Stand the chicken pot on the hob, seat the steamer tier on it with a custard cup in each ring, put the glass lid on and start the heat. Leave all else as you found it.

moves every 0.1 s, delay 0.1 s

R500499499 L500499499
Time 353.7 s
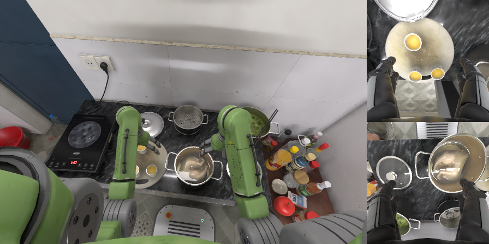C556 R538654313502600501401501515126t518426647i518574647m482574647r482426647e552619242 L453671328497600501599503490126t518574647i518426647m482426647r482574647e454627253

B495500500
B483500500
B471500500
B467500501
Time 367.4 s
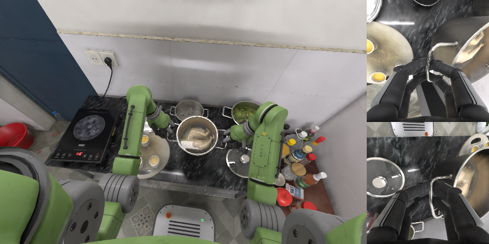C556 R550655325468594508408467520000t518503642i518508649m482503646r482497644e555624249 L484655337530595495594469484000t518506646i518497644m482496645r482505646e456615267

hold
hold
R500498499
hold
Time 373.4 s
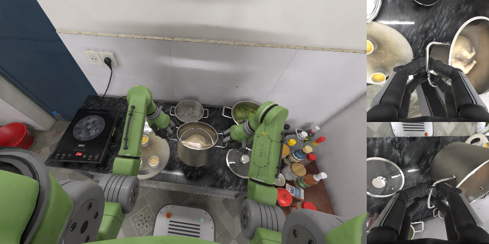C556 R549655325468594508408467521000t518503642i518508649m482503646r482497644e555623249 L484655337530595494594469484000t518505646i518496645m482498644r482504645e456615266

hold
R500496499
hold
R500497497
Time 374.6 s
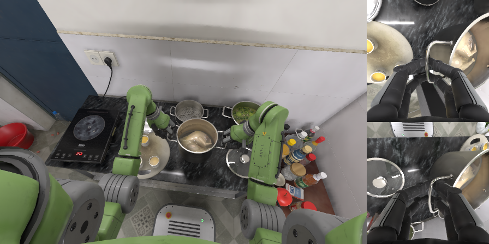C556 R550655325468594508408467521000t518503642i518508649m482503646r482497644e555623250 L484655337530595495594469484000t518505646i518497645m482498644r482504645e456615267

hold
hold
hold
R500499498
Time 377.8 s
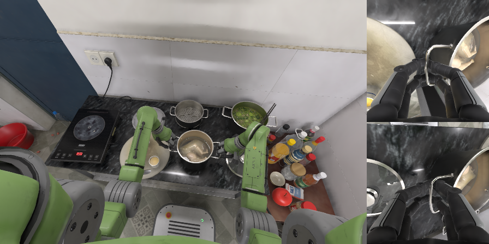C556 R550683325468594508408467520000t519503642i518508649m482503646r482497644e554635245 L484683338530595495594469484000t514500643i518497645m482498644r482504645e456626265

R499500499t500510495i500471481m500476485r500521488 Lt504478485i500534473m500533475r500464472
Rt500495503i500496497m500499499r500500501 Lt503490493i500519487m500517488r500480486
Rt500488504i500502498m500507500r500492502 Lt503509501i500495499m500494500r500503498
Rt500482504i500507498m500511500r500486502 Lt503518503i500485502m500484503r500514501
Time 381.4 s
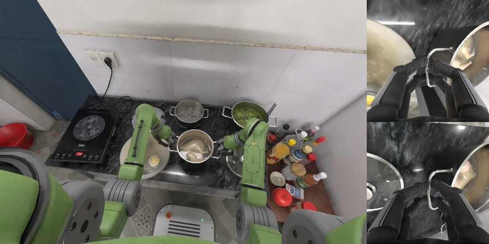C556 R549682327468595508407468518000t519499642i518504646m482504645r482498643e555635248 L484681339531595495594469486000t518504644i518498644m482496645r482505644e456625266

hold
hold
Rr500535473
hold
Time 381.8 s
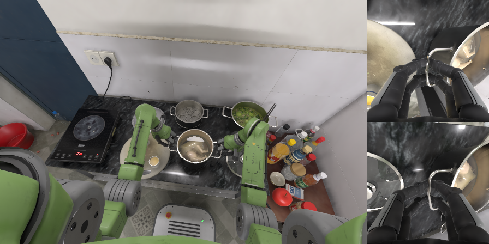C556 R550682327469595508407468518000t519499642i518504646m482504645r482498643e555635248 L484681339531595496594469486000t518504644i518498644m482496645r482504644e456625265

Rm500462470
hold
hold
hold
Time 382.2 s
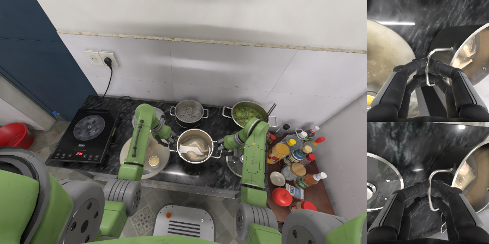C556 R550682328469595508407468518000t519499642i518504646m482504645r482498643e555635248 L484681339531595496594469486000t518504644i518498644m482496645r482504644e456625266

hold
hold
hold
hold
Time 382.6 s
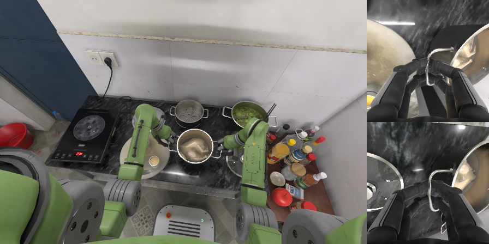C556 R550682328469595508407468518000t519499642i518504646m482504645r482498643e555635248 L484681339531595496594469485000t518504644i518498643m482496646r482504644e456625266

hold
hold
hold
hold
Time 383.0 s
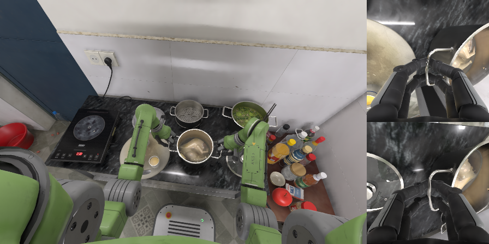C556 R550682328469595508407468518000t519499642i518504646m482504645r482498643e555635248 L484681339531595496594469486000t518504644i518498643m482496646r482504644e456625266

hold
hold
hold
hold
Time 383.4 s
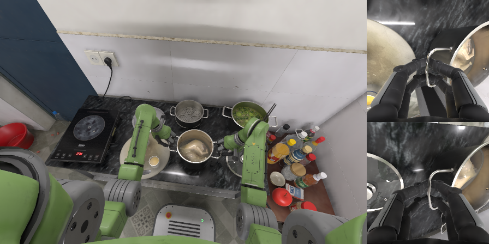C556 R550682327469595507407468518000t519499642i518504646m482504645r482498643e555635248 L484681339531595496594469486000t518504644i518498643m482496646r482504644e456625266

hold
hold
hold
hold
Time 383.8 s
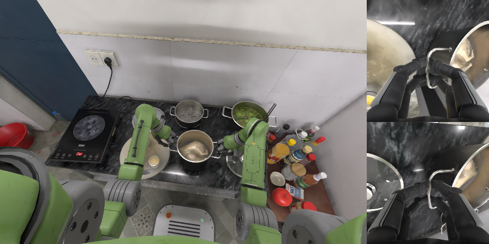C556 R549682327468595507407468518000t519499642i518504646m482504645r482498643e555635248 L484681339531595495594469486000t518504645i518498644m482496646r482504644e456625265

hold
hold
hold
hold
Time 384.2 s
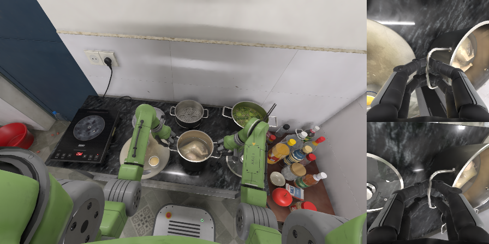C556 R549682327468595507407468519000t519499642i518504646m482504645r482498643e555635248 L484681339531595495594469486000t518504645i518498644m482496646r482504644e456625265

hold
hold
hold
R501498499t499518489i500466473m500466474r500531477 L499498499t500477485i500531477m500535473r500466476
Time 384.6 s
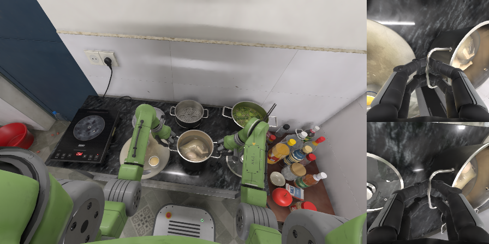C556 R549682327468595507407468519000t519499642i518504646m482504645r482498643e555635248 L484681339531595495594469486000t518504645i518498644m482496646r482504644e456625265

R501499499t500504499i500486491m500486492r500512494 L499499500t500491496i500513494m500515491r500485493e500504502
R501500499t500492504i500505501m500505502r500494503 L499499500t500505502i500494503m500496501r500504502
R500499498t500485504i500511501m500511502r500488503 Lt500510502i500488503m500490501r500510502
Rt500480503i500516501m500514501r500484502 L498496499t500515501i500483502m500482502r500518502
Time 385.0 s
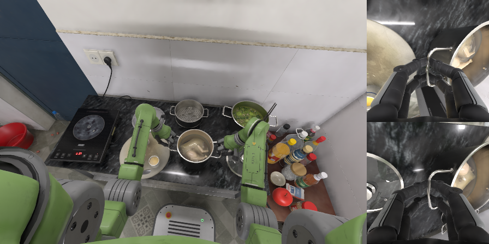C556 R550681327468595507407468519000t519495644i518505646m482507646r482496645e555634248 L484681339531595495594469486000t518506646i518496645m482497645r482504645e456625266

R500496498t500484502i500515500m500512500r500486501 L498496499t501513500i500484500m500483500r500517501
R500495499t500495501i500508500m500507500r500492501 L499496498t500506500i500491500m500491500r500508500
R501493500t500501500i500502500 L499493499i500497500m500498500r500502500
R501489500r500499500 L500489499r500498500
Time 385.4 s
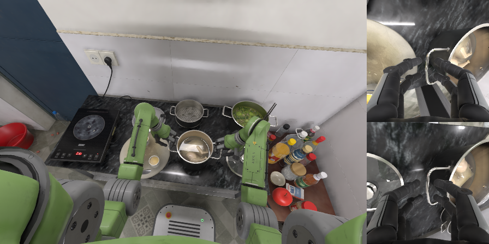C556 R550679328468595508407468518026t519478647i518521646m482519647r482481647e555634249 L483679339531595496594468486024t518520646i518480646m482479646r482521646e456625266

R501485499 L500485499
R501481498 L500481498
R502480498 L500480499
R501486498 L500487499
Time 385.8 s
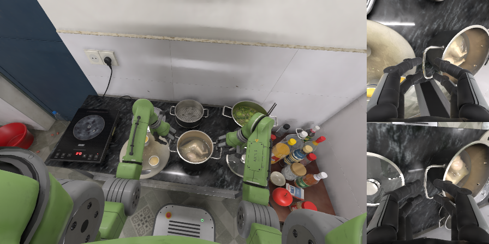C556 R550673328469595508407468519023t519480647i518519646m482520647r482481647e555632250 L483672339531595496594469485023t518519647i518480646m482480646r482519646e456623266

hold
hold
hold
hold
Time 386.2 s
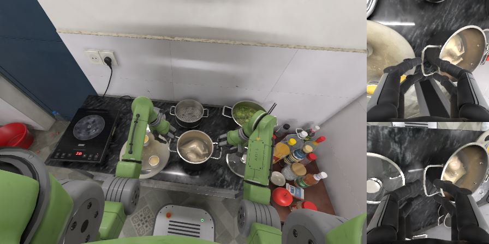C556 R551671328469595508407468519023t519480647i518519646m482520647r482481647e556631250 L483670339531595496594469486023t518519647i518480646m482480646r482519646e456621267

R499499499501497500500t500497500i500503500m500503500r500497500 L500499499501503500500t500503500i500497500m500497500r500504500
R499499499501494500500t500492500i500509500m500508500r500491500 L500499499502506500500t500509500i500492500m500491500r500509500
R498500500502491499500t500486500i500514500m500514500r500486500 L500499499502508500500t500514500i500486500m500486500r500514500
R498500500503490499500t500483500i500517500m500517500r500483500 L501500499503510500500t500517500i500483500m500483500r500517500
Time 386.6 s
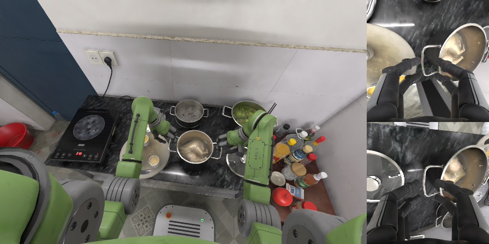C556 R550671328468595507406468513033t519475647i518524646m482524647r482476647e556631251 L483670339531595496593469480033t518525647i518476646m482476646r482524646e456621267

R498500500503489499500t500482500i500518500m500519500r500482500 L501500499503511500500t500518500i500481500m500482500r500519500
R499500499503487498500t500482500i500519500m500519500r500481500 L500500499504513500500t500518500i500481500m500481500r500519500
R499499499504486498500t500482500i500519500m500519500r500481500e499494501 L501499499504514500500t500518500i500481500m500481500r500519500
R498499499505485498500t500482500i500519500m500519500r500481500 L501499498505515501500t500518500i500481500m500481500r500519500e501504502
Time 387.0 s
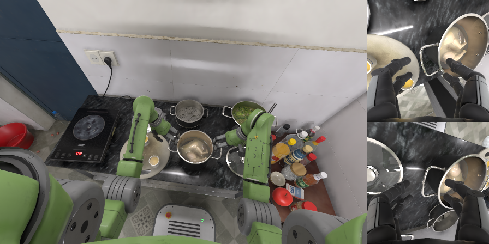C556 R550671327469595505405470494076t519453647i518545647m482546647r482455647e555630251 L483671339530595495588470462077t518547647i518454647m482454647r482546647e456622267

R498499500505484498500t500486500i500515500m500515500r500485500 L501499498505516501500t500514500i500485500m500485500r500515500
R498500500505483498500 L501500498505517500500
R498499500505482498500m500504499 L502499499505518500500
R497500499505482498500 L501500499505518501500
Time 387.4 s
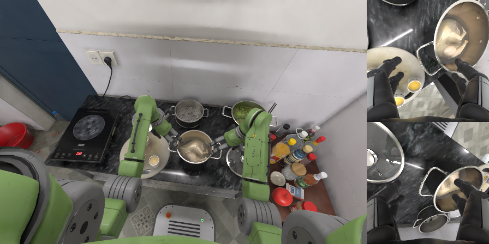C556 R549671327471595505409474469110t519437647i518562647m482563647r482438647e555629252 L484670339528596495576474440110t518563647i518437647m482437647r482563647e457623268

R498499499505481498500 L501500499506518501500
R498499499505481498500 L501500499506519500500
R498499499505481498500 L501500499505519500500
R498500499505481498500 L501499499505519500500
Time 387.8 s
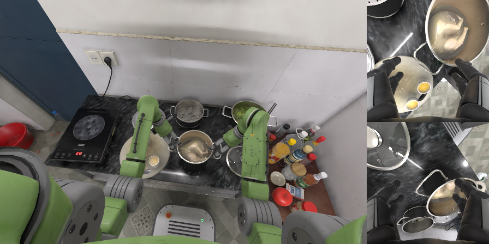C556 R548671327472596504420479443111t519436647i518563647m482563647r482437647e555628252 L485670340526596495556481419111t518564647i518437647m482437647r482563647e457624268

R498500500505481498500 L501499499506519500500
R498500500505482498500 L501499499506518501500
R498500499505483498500 L502499499505517501500
R498500499505483498500 L502500498505517500500
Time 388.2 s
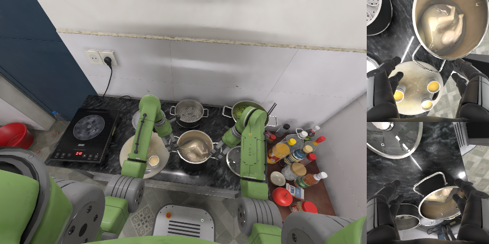C556 R548671327474597503439487422111t519436647i518563647m482563647r482437647e554627252 L485670340524597496532488406111t518564647i518437647m482437647r482563647e458625268

R498499499505483498500 L501500498505517500500e501507500
R498499499505484498500e499495498 L501500499505516500500
R498499499504486498500 L501499499504514500500
R498499499504487498500 L501499499504513501500
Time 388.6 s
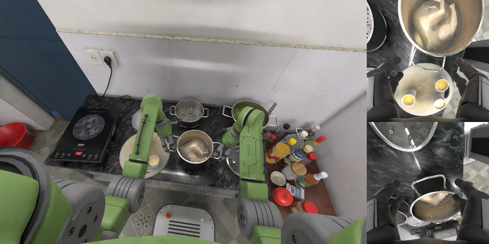C556 R547671326476597504459494409111t519436647i518563647m482563646r482437647e554626251 L486670340523597497508495400111t518564647i518437647m482437647r482563647e458627268

R499500499504488499500 L501500498504512501500
R499499500503489499500 L501499499503511500500
R499499500502491499500 L500499499502509500500
R499499500502493499500 L500500499502507500500
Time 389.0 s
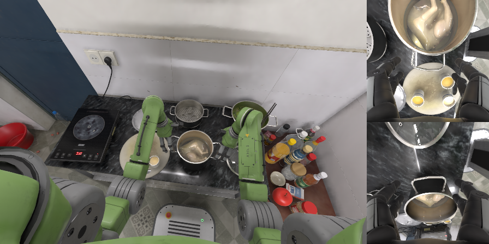C556 R547672327477597505476499403111t519436647i518563647m482563647r482437647e554625251 L486670340522597498491500400111t518564647i518437647m482437647r482563647e458628268

R500500499
hold
hold
L500499499
R500500499 L500500499
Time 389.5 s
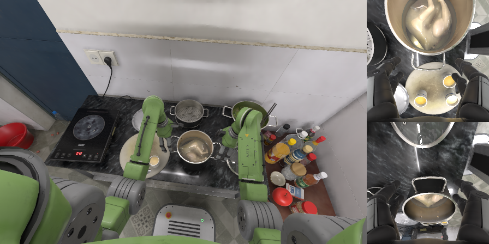C556 R547672327478597505480501402111t519436647i518563647m482563646r482437647e554624250 L487670340522597499486502401111t518564647i518437647m482437647r482563647e458628268

R500504499 L500504500
R500509498 L500510500501501500500
R500514497 L500515499
R500518497 L500517499500501500500
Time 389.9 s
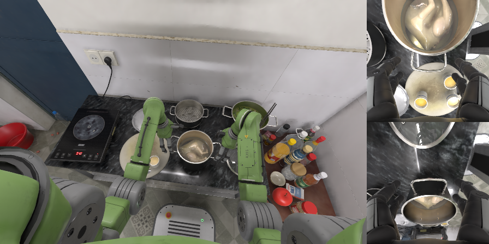C556 R547674326478597505480500402111t519436647i518563647m482563646r482437647e554625250 L487674340522597499485502401111t518564647i518437647m482437647r482563647e458629268

R500519497501501500500 L500517500
R500518497 L500518501
R500515498 L500516500501501500500
R500511499 L500512499
